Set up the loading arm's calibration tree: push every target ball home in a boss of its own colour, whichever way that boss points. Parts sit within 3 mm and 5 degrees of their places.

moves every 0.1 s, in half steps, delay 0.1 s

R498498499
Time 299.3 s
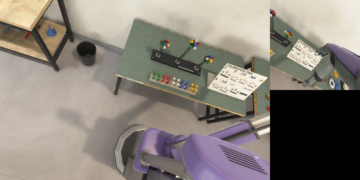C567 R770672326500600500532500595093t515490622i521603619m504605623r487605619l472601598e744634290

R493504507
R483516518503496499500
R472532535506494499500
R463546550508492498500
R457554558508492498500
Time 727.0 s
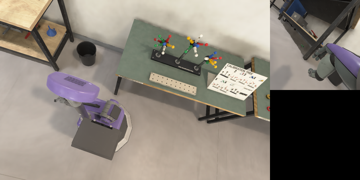C567 R363948402477583550463445575038t515521622i524574623m506574623r491531578l482532570e405904351

R502526501e502530501
R500520500
R500512500e500516500
R500508500
hold
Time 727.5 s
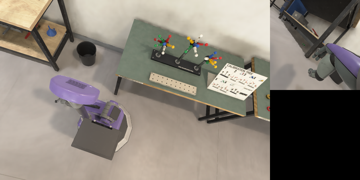C567 R363954402477583550463445575038t515521622i524574623m506574623r491531578l482532570e405911351

hold
hold
B500502500
B500507500
B499514500
B499521500
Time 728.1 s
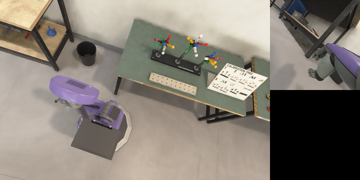C567 R362955402476583550463445575038t515521622i524574623m506574623r491531578l482532570e404911351

B499527500
B499534500
R500498500 B498540500
B498545500
B498551500
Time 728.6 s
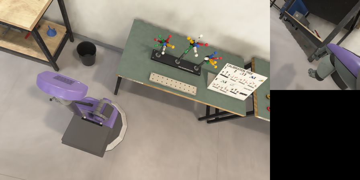C567 R346955407477584550463445575038t515521622i524574623m506574623r491531578l482532570e389911356

B498555500
B497560499
B497564499
B497567500
B497570500
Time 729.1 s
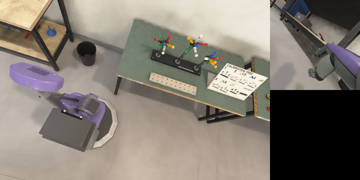C567 R317955416477583550463445575038t515521622i524574623m506574623r491531578l482532570e359911364

B497570500
B497572500
B497573500
B497572500
B497572500
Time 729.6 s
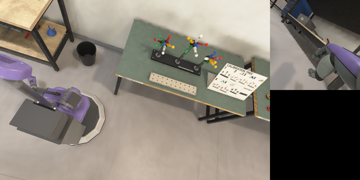C567 R280955427477584550463445575038t515521622i524574623m506574623r491531578l482532570e322911375

B497569499
B497567499
B497564500
B497561500
B498557500
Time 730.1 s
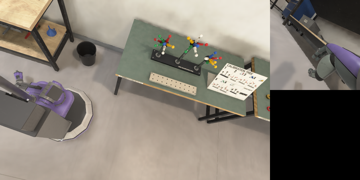C567 R244955437477583550463445575038t515521622i524574623m506574623r491531578l482532570e286911386

B498552500
B498548500
B498542500
B498536500
B499530500
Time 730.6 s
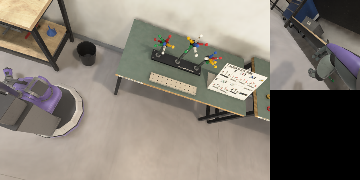C567 R217955445477583550463445575038t515521622i524574623m506574623r491531578l482532570e259911394

B499523500
B499516500
B500509500
hold
hold
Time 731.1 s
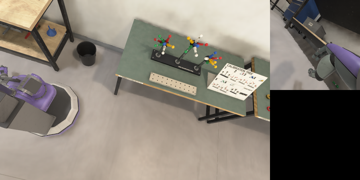C567 R206955448477583550463445575038t515521622i524574623m506574623r491531578l482532570e248911397

hold
hold
R508494503499504502500t500502500i500497500m500498500
R516490505499508504500t500504500i499498500r500500499
R526484508499514509500t501512497i499494499m500494498r500499497l501500498
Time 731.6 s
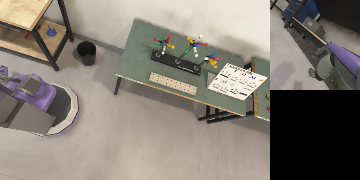C567 R207954449477583550465445576036t515522622i524573623m506573623r491531578l482532570e249911397

R536482511497518512500t501500500i500499500m500499500r500500499l500500501
R543478514496520514500t500498500
R547474516496522514500
R549472516496526514500t499498501
R549474516496526514500
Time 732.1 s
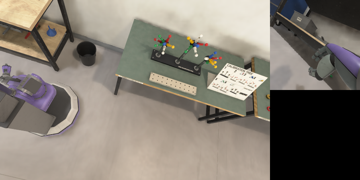C567 R217949452476582551485445582032t515524621i524571623m506572623r491531578l482532570e253907397

R547474516496526514500
R547474516496526514500
R547474516496526514500
R549476516497526515500
R548476515497524515500
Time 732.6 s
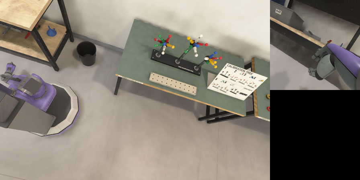C567 R230943456477582553512448585033t515524622i524572623m506572623r491531578l482532570e258901398

R547474516496524514500
R548474518496526514500
R549476516496526514500
R548474515496526514500
R548472518496526514500
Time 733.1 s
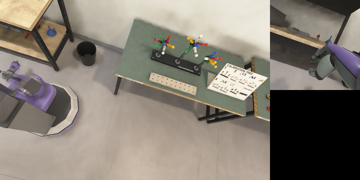C567 R243937461479581555537455581033t515524622i524572623m506572623r491531578l482532570e263894401

R546474518496526514500
R547474516497526515500
R548474518497526515500
R547474516496524514500
R543476514497522512500
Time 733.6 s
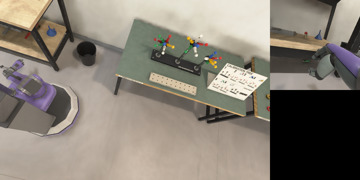C567 R255930465480580557560464571033t515524622i524571623m506572623r491531578l482532570e267887405

R538480511497520512500
R529484510497516508500
R522488507498510506500
R511494505501506503500
hold
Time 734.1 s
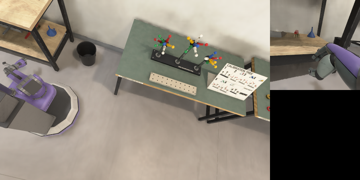C567 R263926468481580557572471563033t515524622i524572623m506572623r491531578l482532570e271881408

R500498500
hold
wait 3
R498500499
hold
hold
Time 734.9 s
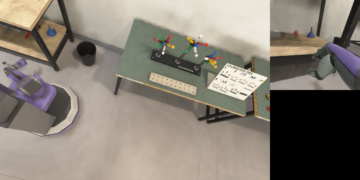C567 R263926468482580558572471563033t515524622i524571623m506572623r491531578l482532570e271881408

hold
R500500500
R500510500
R500522500e499522502
R500528500e501530503
R501534498e500536500
R503540499e502542501
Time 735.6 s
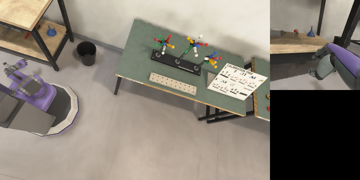C567 R263930468482580558572471563033t515524622i524571623m506572623r491531578l482532570e271885408

R502546501e500548500
R500544500e501546503
R500542500e497544501
R500544500e499544502
R500536500e499538502
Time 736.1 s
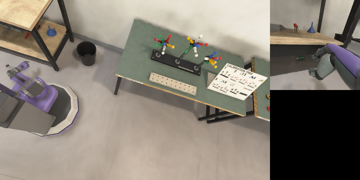C567 R263942468482580558572471563033t515524622i524571623m506572623r491531578l482532570e271896408

R500534500e500536500
R501530498e500532500
R500534500e500536500
R500532500e500534500
R500524500e499526502
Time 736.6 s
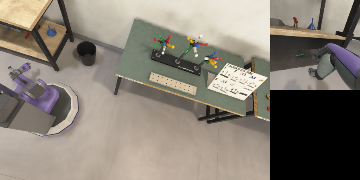C567 R263951467482580558572471563033t515524622i524571623m506572623r491531578l482532570e271906408

R501526498e502528501
R500536500e500538500
R500536500e501538503
R500534500e501536503
R500540500
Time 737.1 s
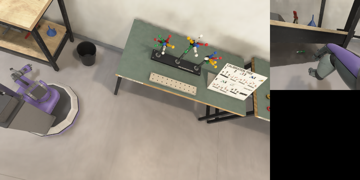C567 R263960467482580558572471563033t515524622i524571623m506572623r491531578l482532570e271915408

R500524500e499526502
R500518500e500520500
R503514499e500516500
R502522501e500524500
R500522500e500524500
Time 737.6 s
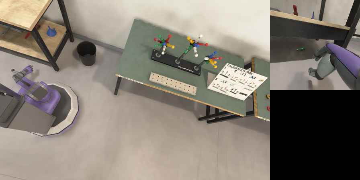C567 R263967467482580558572471563033t515524622i524571623m506572623r491531578l482532570e271921408

R500512500e500516500
Re502506501
R500500500
hold
hold
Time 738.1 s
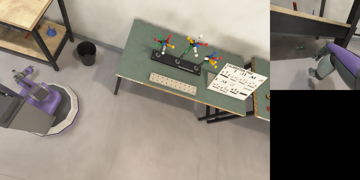C567 R263970467482580558572471563033t515524622i524571623m506572623r491531578l482532570e271925408

hold
R502504511
R505506522503500499500
R508510534507500497500
R511512541508500498500
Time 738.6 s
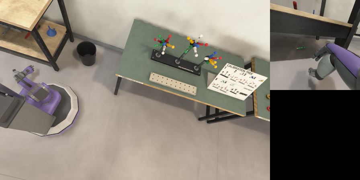C567 R263971471482579559572470562033t515524622i524571623m506572623r491531578l482532570e271926410

R511514545508500498500
R511514545509500497500
R511514545509500497500
R512514544508500498500
R512512544508500498500
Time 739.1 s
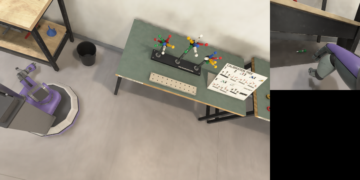C567 R266974483484575564571463560033t515524622i524571623m506572623r491531578l482532570e272933419

R511510545508500498500
R511510545507500497500
R510510543507500497500
R510508543507500497500
R509508542508500498500
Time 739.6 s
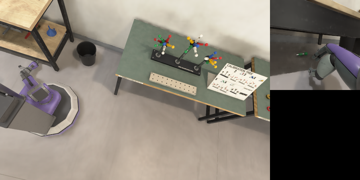C567 R269977494486571569570458558033t515524622i524571623m506572623r491531578l482532570e273939428

R511508541
R510506540506500499500
R509504542506500499500
R509504542506500499500
R510504540506500499500
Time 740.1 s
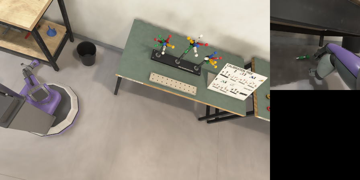C567 R271979505487568572569454556033t515524622i524571623m506572623r491531578l482532570e275944437

R510504540506500499500
R509504537506500499500
R509504537
R508502534503500499500
R510500533503500499500
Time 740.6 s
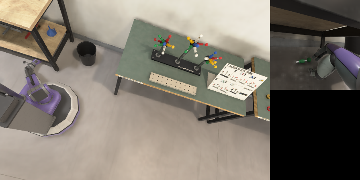C567 R274981516487565575569451554033t515524622i524571623m506572623r491531578l482532570e276948446

R511500531
R509502530
R507502529
R507500529503500499500
R508498527
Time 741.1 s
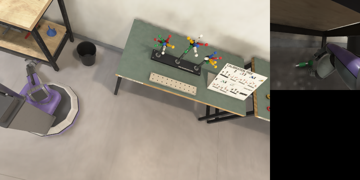C567 R276981524488564576569451553033t515524622i524571623m506572623r491531578l482532570e278949453

R507498526
R508498524
R507500522
hold
R501498503
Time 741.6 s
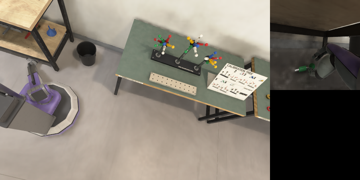C567 R278982530488564576569450553033t515524622i524571623m506572623r491531578l482532570e279950459

hold
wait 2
R501500506497500501500
R502502511
R501504513497502501500
R502504511497502501500
